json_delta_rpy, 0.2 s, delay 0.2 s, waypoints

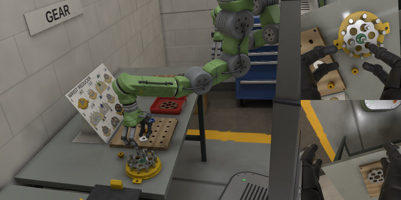R 377 -371 144, 0 0 -100, 0 100 0, 126, tips 18 -74 147, 18 74 147, -18 74 147, -18 -74 147. L 349 571 85, -11 1 -99, 3 100 0, 57, tips 19 42 144, 18 -32 132, -18 -31 132, -18 32 132. Base. Camera -321 1328 761, 55 -71 -44, -82 -55 -14

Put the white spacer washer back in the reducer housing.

{"right": {"position": {"x": -0.2, "y": -0.9, "z": -0.2}, "rotation": {"roll": 0.1, "pitch": -0.1, "yaw": 0.0}}, "left": {"position": {"x": 42.3, "y": -60.4, "z": 1.6}, "rotation": {"roll": 0.4, "pitch": 13.1, "yaw": -42.8}, "grip": 0.32, "thumb": {"thumb_x": 0.0, "thumb_y": -9.9, "thumb_z": -6.3}, "index": {"index_x": 0.0, "index_y": 8.1, "index_z": -4.5}, "middle": {"middle_x": 0.0, "middle_y": 8.9, "middle_z": -3.5}, "ring": {"ring_x": 0.0, "ring_y": -8.8, "ring_z": -4.3}}, "base": {"forward": 0.0, "left": -0.1, "turn_left": 0.0}}
